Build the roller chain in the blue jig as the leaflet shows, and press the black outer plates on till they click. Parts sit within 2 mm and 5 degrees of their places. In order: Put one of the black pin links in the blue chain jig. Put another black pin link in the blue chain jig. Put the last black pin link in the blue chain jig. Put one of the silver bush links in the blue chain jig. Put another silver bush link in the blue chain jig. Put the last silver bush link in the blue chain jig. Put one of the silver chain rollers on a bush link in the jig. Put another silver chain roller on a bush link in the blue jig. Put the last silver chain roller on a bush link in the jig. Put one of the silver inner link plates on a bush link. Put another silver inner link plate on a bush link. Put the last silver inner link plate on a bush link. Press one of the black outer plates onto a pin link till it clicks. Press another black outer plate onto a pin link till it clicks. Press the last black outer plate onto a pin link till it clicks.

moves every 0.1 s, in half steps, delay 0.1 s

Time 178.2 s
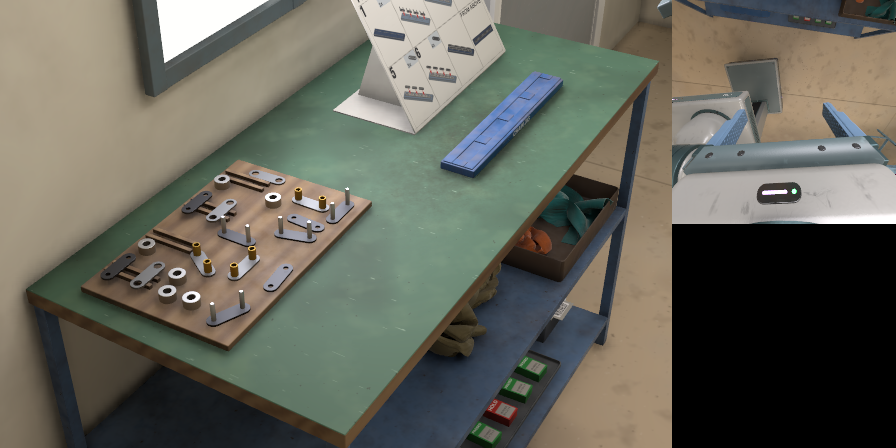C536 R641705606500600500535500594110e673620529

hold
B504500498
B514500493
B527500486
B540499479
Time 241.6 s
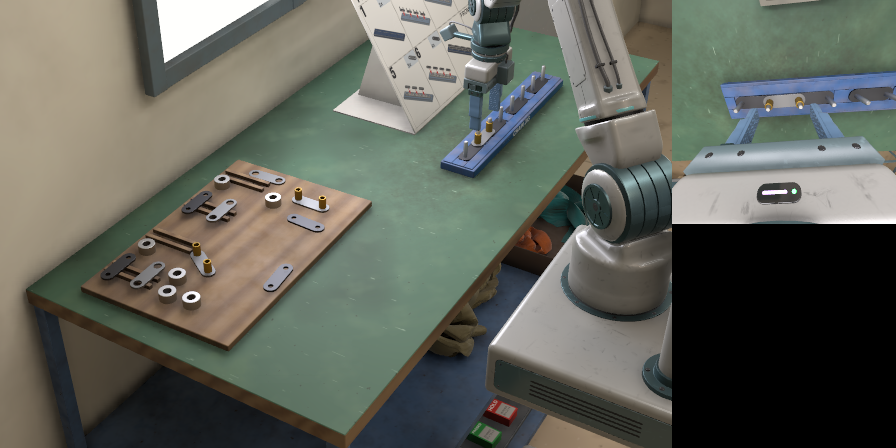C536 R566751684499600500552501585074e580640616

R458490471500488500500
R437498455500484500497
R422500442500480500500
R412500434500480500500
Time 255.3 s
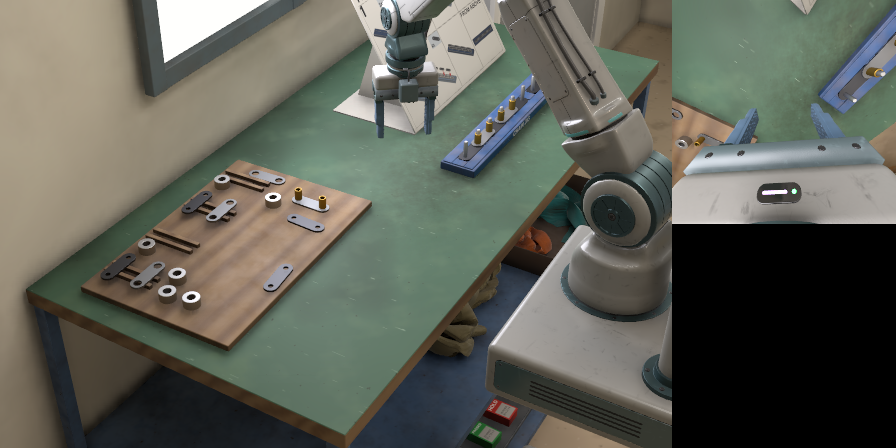C536 R523749662499600499600501506076e554640596

R418500437500536500500
R418500437500536500500
R417502439499536501500
R418508440499536501500
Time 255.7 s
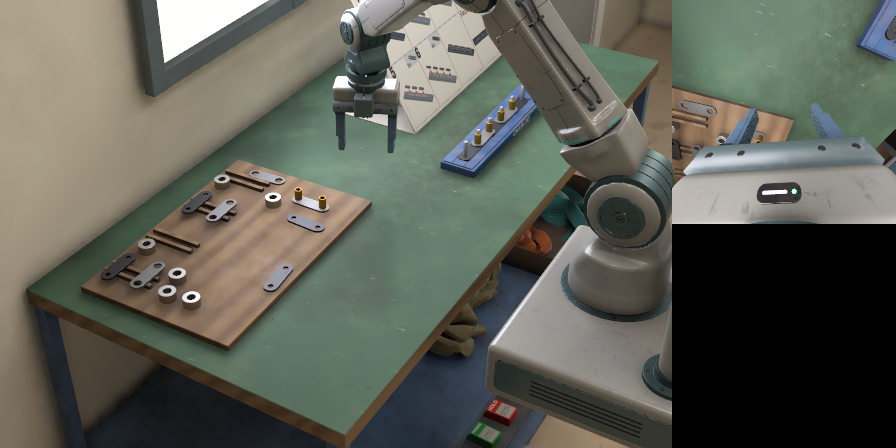C536 R508749650499600499598501482076e548641589

R422516442499536501500
R429528446500534500500
R442534456500532500500
R462530472499524501500
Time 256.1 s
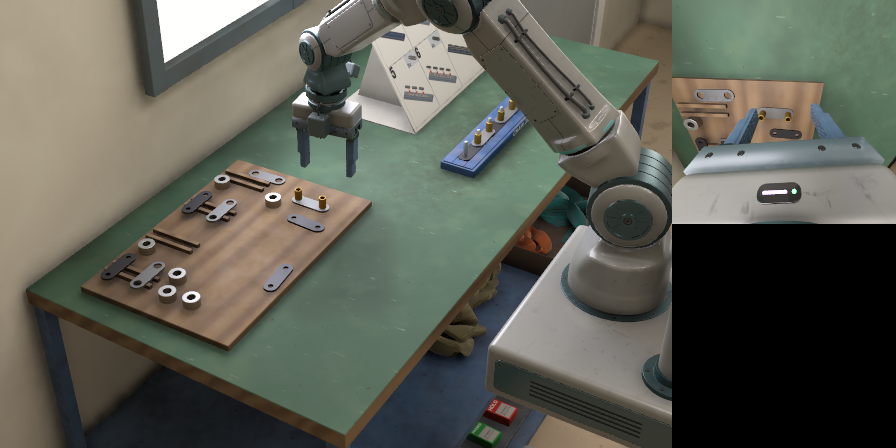C536 R490753636499600498589500454076e537647581

R481518485500514503500
R494506494501506501500
R499502499500502500500
R500500500
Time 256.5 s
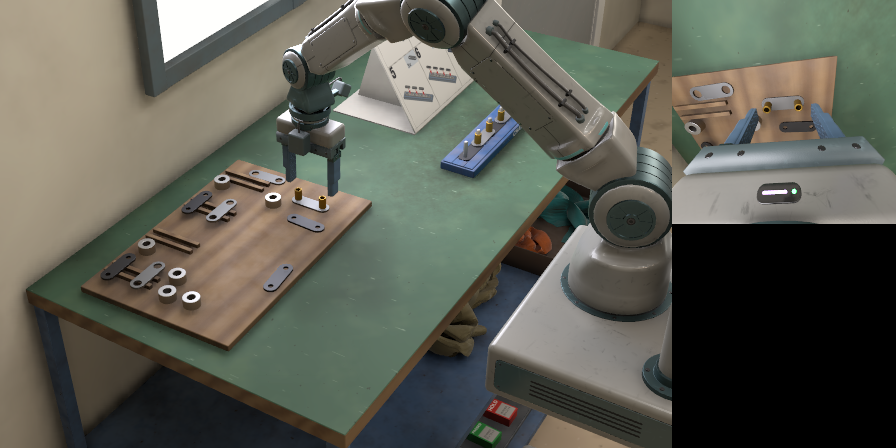C536 R486757633498600499584501446076e536648580

hold
R500502500
R497510500
R497518500
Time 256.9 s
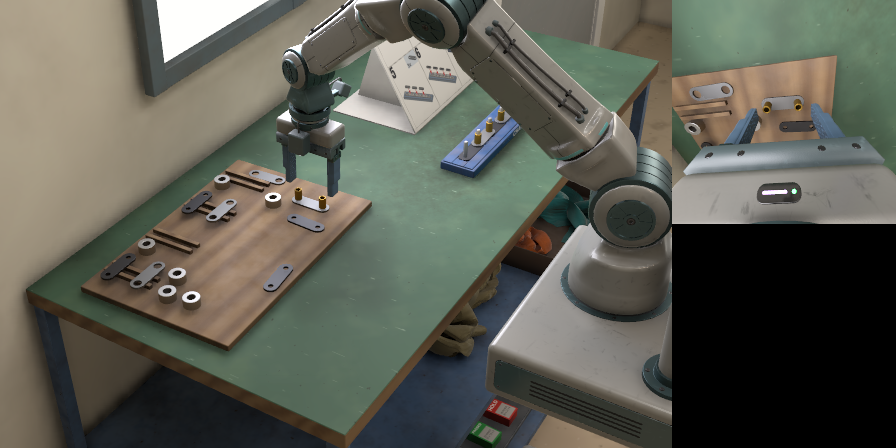C536 R486757633498600498584500446076e535649580

R497522500
R499522501
R499520501
R500516500499500499500
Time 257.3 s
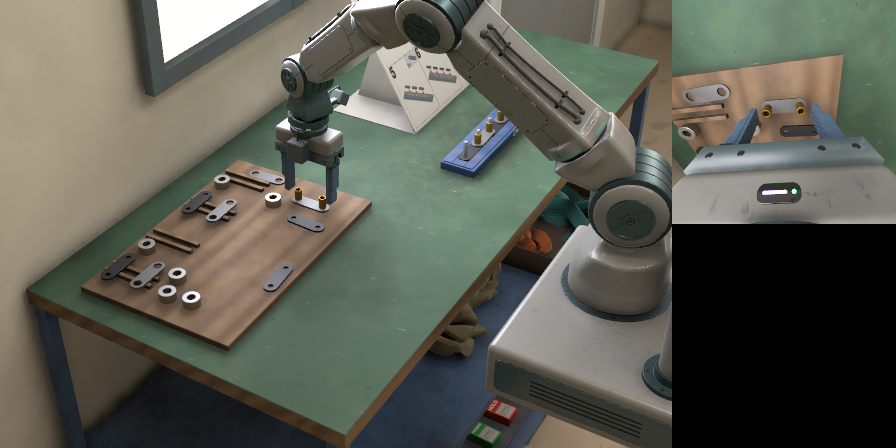C536 R485762633498600498584500446076e533651581

R500510500
hold
hold
R500500500500500500476
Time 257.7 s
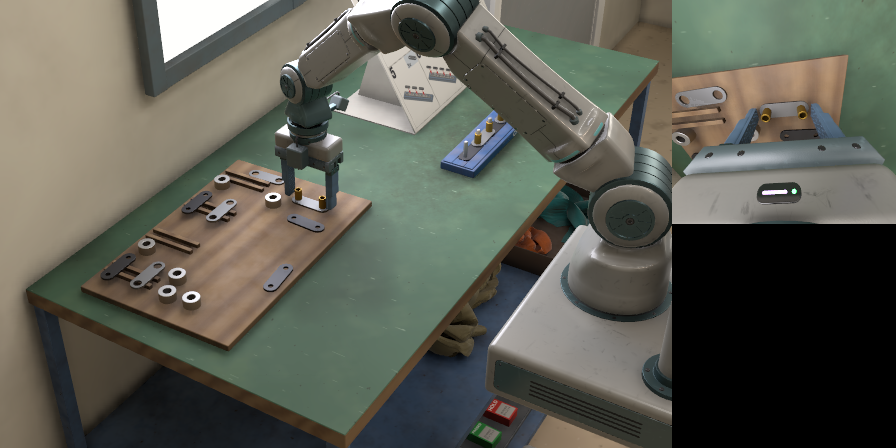C536 R485764633499600498584499446076e533652581

hold
hold
hold
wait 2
R501492501
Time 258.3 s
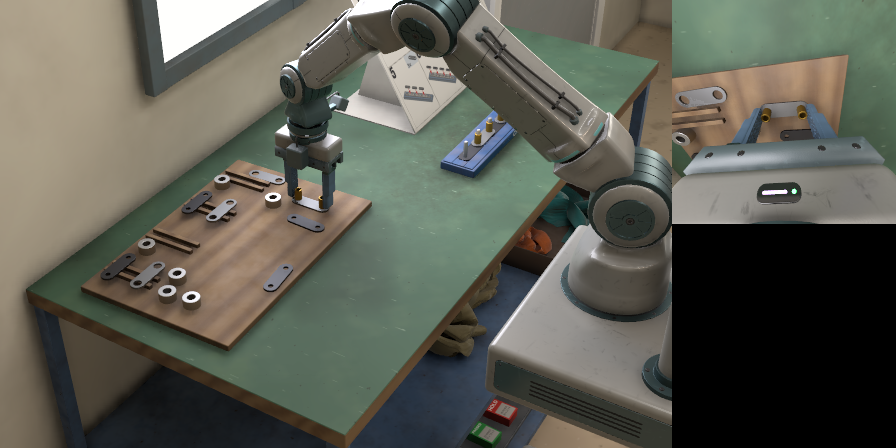C536 R485764633499600498584499446063e533652582

R501482501500498500500
R507464504500494500500
R514448512500490500500
R532438528500482500500
